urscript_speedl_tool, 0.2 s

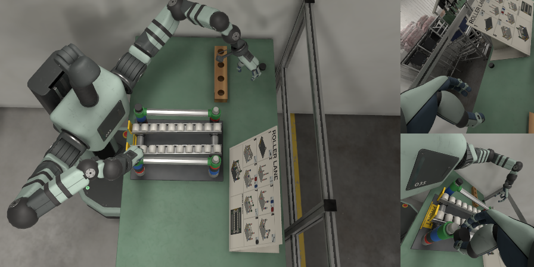R -213 1430 469, 0 100 -1, 54 1 84, 23, tips 13 21 104, 20 56 105, 6 57 106, -8 36 46. L 210 1449 840, -1 100 0, -86 0 51, 49, tips 13 -9 105, 20 -70 106, 5 -70 106, -8 -34 55. Base. Camera 1656, 2 93 37, 100 -2 0

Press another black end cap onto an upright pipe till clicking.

speedl(in_tool([0.057, 0.078, 0.003, 0.00, 0.01, -0.14]), a=5) # right
rq_move(227) # right
set_thumb([0.000, 0.000, 0.000]) # right
set_index([0.000, 0.000, 0.000]) # right
set_middle([0.000, 0.000, 0.000]) # right
set_ring([0.000, 0.000, 0.000]) # right
speedl(in_tool([-0.227, -0.007, 0.056, 0.01, 0.00, -0.19]), a=5) # left
rq_move(100) # left
set_thumb([0.000, 0.000, 0.000]) # left
set_index([0.000, 0.000, 0.000]) # left
set_middle([0.000, 0.000, 0.000]) # left
set_ring([0.000, 0.000, 0.000]) # left
set_base([0.000, 0.000, 0.00])
